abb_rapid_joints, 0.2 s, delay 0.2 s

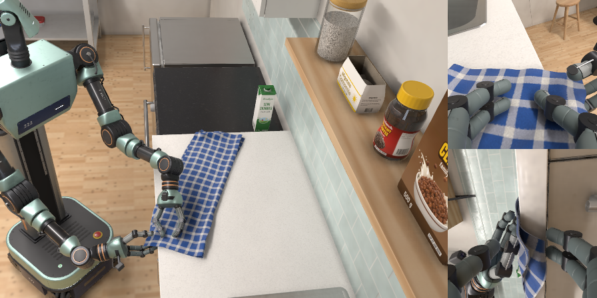R joints 29 0 51 110 -54 69, 703 -56 906, 62 77 17, 11 13 -99, 51, tips 0 -34 145, 12 34 146, -12 34 146. L joints 42 -11 63 33 -64 25, 742 -7 929, 54 -64 -54, -83 -50 -23, 26, tips 0 22 145, 12 -21 147, -12 -21 147. Torso joints 672. Camera 1348 -702 2194, -38 62 -68, 80 59 9
T_ROB_R: MoveAbsJ [28.8,-0.3,50.7,110.0,-54.4,69.1], vmax, fine, tool0;
T_ROB_R: g_MoveTo 51.5;
T_ROB_R: Set_thumb [0.0,-34.2,145.4];
T_ROB_R: Set_index [11.5,34.5,146.4];
T_ROB_R: Set_middle [-11.5,34.2,146.5];
T_ROB_L: MoveAbsJ [41.8,-11.0,62.6,32.7,-64.0,24.7], vmax, fine, tool0;
T_ROB_L: g_MoveTo 26.1;
T_ROB_L: Set_thumb [0.0,22.3,145.4];
T_ROB_L: Set_index [11.5,-20.7,146.9];
T_ROB_L: Set_middle [-11.5,-21.0,146.6];
Set_torso [671.7];

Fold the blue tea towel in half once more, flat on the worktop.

T_ROB_R: MoveAbsJ [26.8,0.3,55.5,108.6,-53.8,72.6], vmax, fine, tool0;
T_ROB_R: g_MoveTo 37.5;
T_ROB_R: Set_thumb [0.0,-28.7,145.3];
T_ROB_R: Set_index [11.5,24.8,146.3];
T_ROB_R: Set_middle [-11.5,24.7,146.3];
T_ROB_L: MoveAbsJ [41.8,-11.0,62.3,32.6,-64.0,24.7], vmax, fine, tool0;
T_ROB_L: g_MoveTo 27.7;
T_ROB_L: Set_thumb [0.0,23.3,146.4];
T_ROB_L: Set_index [11.5,-21.1,147.0];
T_ROB_L: Set_middle [-11.5,-20.7,146.8];
